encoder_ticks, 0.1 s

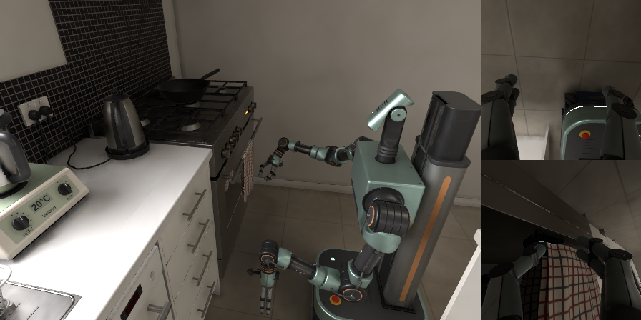R joints 19 51 63 89 -76 -160, 563 -498 468, 47 52 -72, -72 69 4, 47, tips 0 -33 145, 12 31 146, -12 31 146. L joints 5 0 108 0 -113 90, 432 237 374, 0 0 -100, 0 -100 0, 126, tips 0 75 145, 12 -74 147, -12 -74 147. Torso joints 279. Camera 345 1008 1432, 20 -85 -49, -97 -22 -2
2268,2631,2769,3063,1178,226,47,0,-33,145,12,31,146,-12,31,146,2108,2048,3276,2047,760,3072,126,0,75,145,12,-74,147,-12,-74,147,279

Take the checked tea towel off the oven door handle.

2297,2613,2744,3038,1167,219,45,0,-31,145,12,29,146,-12,29,146,2108,2048,3275,2047,761,3072,126,0,75,145,12,-74,147,-12,-74,147,279
